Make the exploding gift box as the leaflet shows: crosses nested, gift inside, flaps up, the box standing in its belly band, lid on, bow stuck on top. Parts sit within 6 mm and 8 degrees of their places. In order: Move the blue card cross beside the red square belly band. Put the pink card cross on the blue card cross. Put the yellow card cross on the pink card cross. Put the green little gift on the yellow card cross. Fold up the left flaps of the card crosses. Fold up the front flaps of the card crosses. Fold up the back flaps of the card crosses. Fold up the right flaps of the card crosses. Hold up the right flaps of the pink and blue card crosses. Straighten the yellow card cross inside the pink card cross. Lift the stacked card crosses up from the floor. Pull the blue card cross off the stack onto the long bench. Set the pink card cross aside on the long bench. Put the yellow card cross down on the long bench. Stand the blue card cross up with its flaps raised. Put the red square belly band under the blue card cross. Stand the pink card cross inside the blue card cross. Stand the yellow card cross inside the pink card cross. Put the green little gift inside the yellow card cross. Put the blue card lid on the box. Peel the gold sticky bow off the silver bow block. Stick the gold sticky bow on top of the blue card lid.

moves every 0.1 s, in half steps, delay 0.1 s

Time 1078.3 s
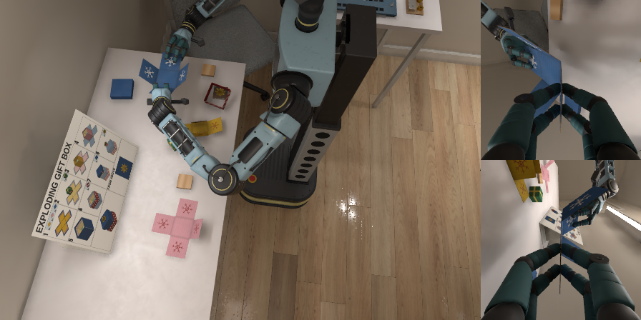C569 R438796470460507408499400493000t518494631i519506630m481504630r481493630e520749544 L433789428482563576496577436000t519506630i519495631m481494630r481505631e495751330

hold
L504498501500500500500
hold
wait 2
R502498500
R502496500506500499500
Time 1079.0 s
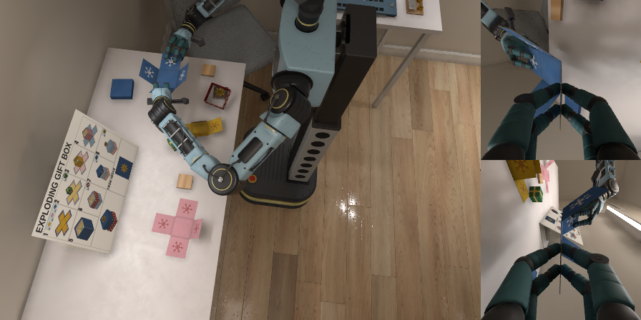C569 R438796471460507408499400493000t518494631i519506630m481504630r481493630e520749544 L434788428482563576496577436000t519506630i519495631m481494630r481505631e495751330

R502492500512500500500
R502488498522500499500
R501484496528498496500
R499482494532498496500
R499480494534498495500
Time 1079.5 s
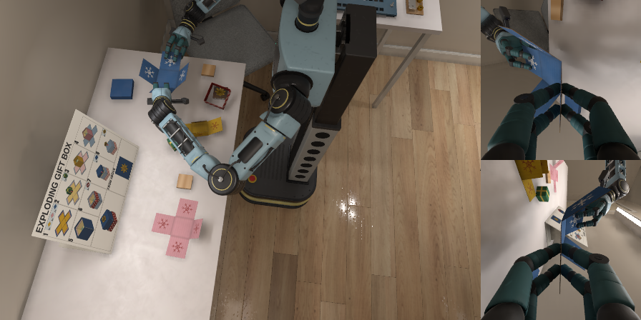C569 R438795470461519410498402481000t518494631i519506630m481504630r481493630e520745546 L434788428482563576496577436000t519506630i519495631m481494630r481505631e495751330

R499480494536498495500e481434509 Lt501488494i499524485m499518490r499476485
R499480494536498495500 Li499524485m499518490r499476485
R499482494536498495500 Li499524486m499518490r499476485
R501482492536498495500 Li499524486m499518490r499476485
R501482492536498495500 Li499524486m499518490r499476485
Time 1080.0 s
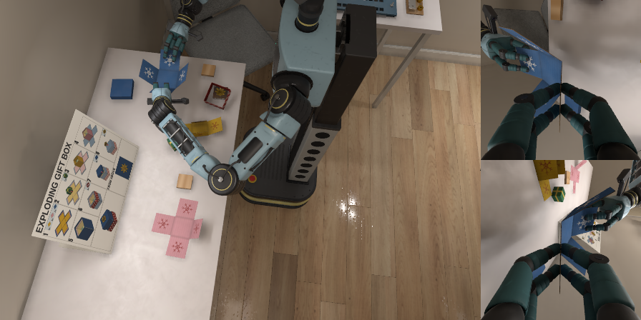C569 R438792469463541417495410457000t518494631i519506630m481504630r481493631e517732548 L434788428482563576496577436000t519506630i519495631m481494630r481505631e495751330

R501482490536496495500 Li499524486m499518490r499476485
R501484490536496495500i499480488m499479487r499520488 Li499524486m499518490r499476485
R498484488536498495500
R498484488536498495500
R498484486536498495500
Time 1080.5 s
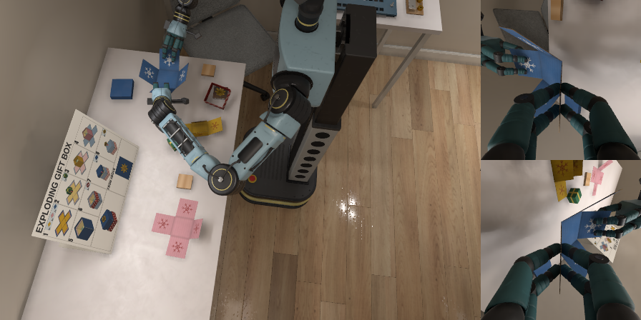C569 R438789468466561429494423436000t518494631i519506630m481504630r481493630e511716544 L434788428482563576496577436000t519506630i519495631m481494630r481505631e495751330

R498484486536498495500
R500486486536498495500
R500488488534498495500e472426427
R500488486534498495500e477442435
R500490486536498495500e479456438
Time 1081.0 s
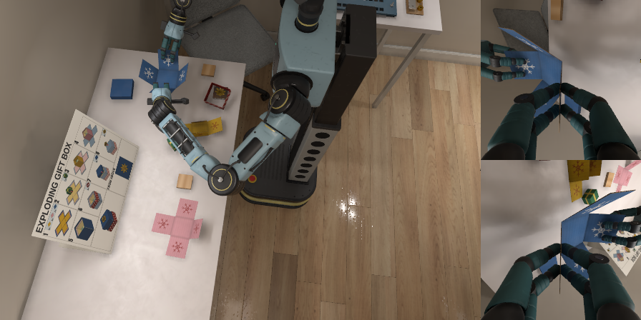C569 R437786466468578445493441420000t518494631i519505630m481504630r481493630e505697531 L434788428482563576496577436000t519506630i519495631m481494630r481505631e495751330

R500490484536498495500e481460438
R500490484536498495500e483464436
R500490484534498495500e485468433
R502492484534498497500e486470429
R500492484534498497500
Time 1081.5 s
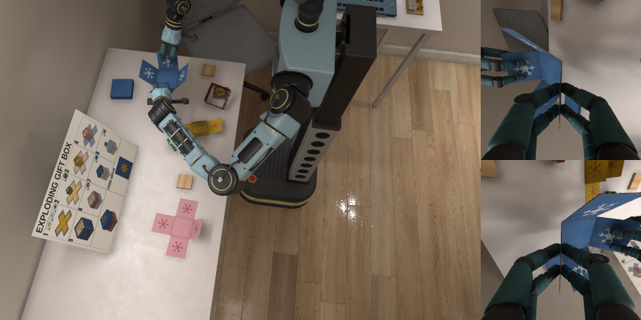C569 R437785463472590466492462408000t518494631i519505630m481504630r481493630e501688518 L434788428482563576496577436000t519506630i519495631m481494630r481505631e495751330

R500492482536498497500e485478423
R500492482536500495500
R500494482534498495500
R502496482534498495500e487500433
R502498482534498495500e486510441
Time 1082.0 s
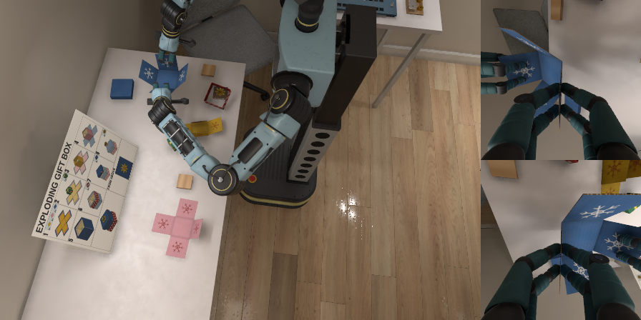C569 R436784460475596488493486401000t518494631i519506630m481504630r481493630e499683503 L434788428482563576496577436000t519506630i519495631m481494630r481505631e495751330

R502500482536498497500e485518446
R500500484536498497500e483522450
R500500484536498497500e481528452
R500500484534498495500t501513494i499480489m499480488r499520489e479532452
R500502484534498495500e480538454
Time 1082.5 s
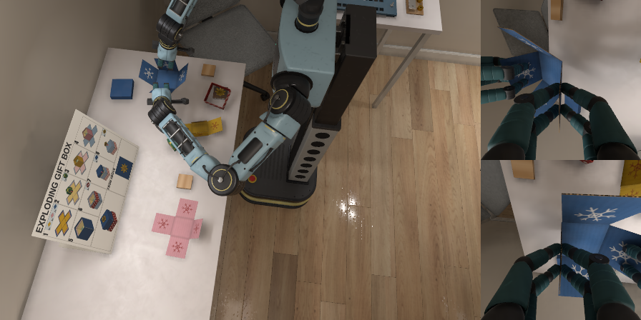C569 R436783457478597513494512401000t519495631i519506630m481504630r481493630e496686492 L434788428482563576496577436000t519506630i519495631m481494630r481505631e495751330

R500502484532498496500e482540458
R502502486528498498500e483542466
R501500490522498499500
R501500494516500500500e489528481
R502500498
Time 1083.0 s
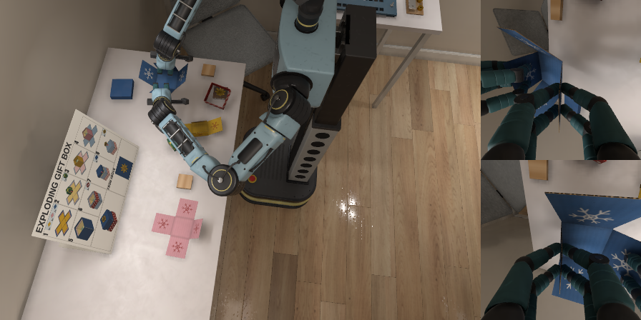C569 R435784454480593531496531405000t519495631i519506630m481504630r481493630e493693484 L434788427482563576496577436000t519506630i519495631m481494630r481505631e495751330

R502500500504500499500
hold
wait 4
R503498504
hold
hold
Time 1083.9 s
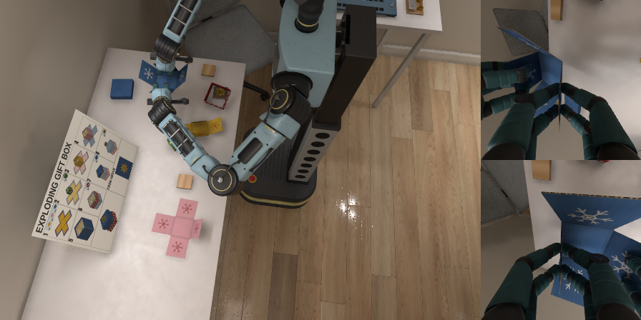C569 R435784453480592534496534406000t519495631i519506630m481504630r481493630e492695483 L434788428482563576496577436000t519506630i519495631m481494630r481505631e495751330

hold
R503498506494500501500
R503498510486500502500e495502537
R504498514476502503500e495500565
R505496520470502504500
R503496522464502505500
